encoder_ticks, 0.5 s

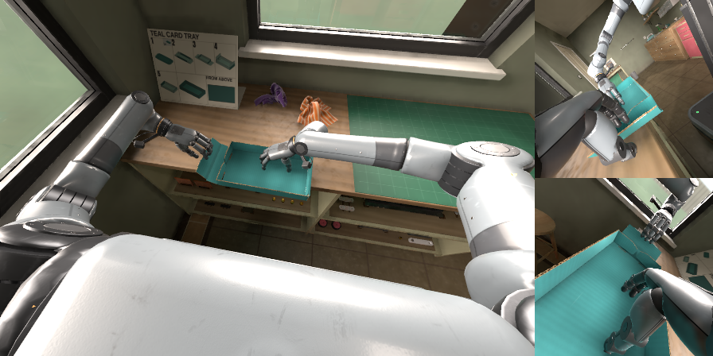R joints 66 39 -87 94 90 -34 -28, 512 45 818, 1 1 -100, 3 100 1, 83, tips 17 -4 123, 28 95 125, 6 96 124, -17 97 121. L joints 15 54 -8 81 112 -91 -88, 485 338 869, 0 -34 -94, 3 94 -34, 37, tips 17 -20 123, 26 -71 124, 6 -75 124, -15 -75 121. Torso joints 684. Base. Head 10 60. Camera 114 12 1422, 49 9 -87, 17 -98 0
2799,2491,1060,3120,3075,1659,1730,83,17,-4,123,28,95,125,6,96,124,-17,97,121,2213,2668,1959,2967,3326,1010,1041,37,17,-20,123,26,-71,124,6,-75,124,-15,-75,121,684,0,0,2048,2162,2731

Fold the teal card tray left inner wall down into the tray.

2795,2483,1057,3108,3079,1655,1722,81,17,-2,124,28,96,125,6,96,125,-17,97,121,2199,2666,1951,3056,3322,1055,1109,39,17,-19,123,26,-74,124,6,-75,124,-15,-75,121,683,0,0,2048,2160,2730
